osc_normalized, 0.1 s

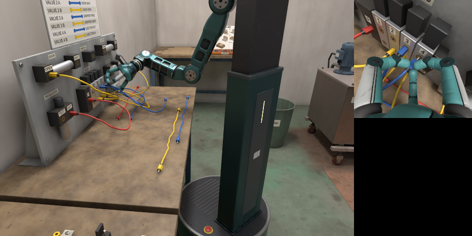R 407 424 951, 27 83 -49, 88 -42 -22, 11, tips 0 -16 136, 9 5 134, -13 8 135. Base. Camera -690 864 1290, 71 -56 -42, -62 -78 -2

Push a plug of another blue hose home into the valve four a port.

[0.012, -0.006, 0.011, 0.003, -0.006, -0.003, 1.00, 0.000, 0.005, -0.011, -0.005, -0.006, -0.009, 0.001, 0.000, -0.009, 0.000, 0.000, 0.000]
